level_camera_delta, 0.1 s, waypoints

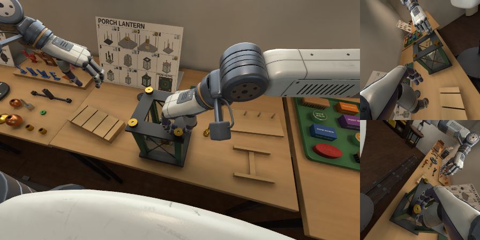R -3 363 221, 1 100 0, -97 1 25, 16, tips 11 32 124, 24 64 125, 6 60 123, -10 40 61, -21 40 54. L -294 345 386, 0 100 0, -100 0 -1, 44, tips 15 -17 124, 24 -77 125, 6 -76 125, -10 -40 66, -21 -39 59. Base. Head 14 55. Camera 1348, 0 82 57, 100 0 0

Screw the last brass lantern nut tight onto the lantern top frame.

R499499497500543501486t508505499i499496499m500502501r500500498l500500498 L500501499500501500499t500500500i500500500m500500500r500500500l500500500 B500500501 E503499
